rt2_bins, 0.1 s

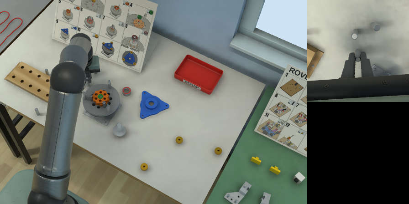R 542 226 863, 0 0 -100, 64 -77 0, 11. Base. Camera -184 -446 2303, 46 24 -86, 51 -86 3

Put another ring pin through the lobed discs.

0 127 128 136 128 128 128 255 128 128 128
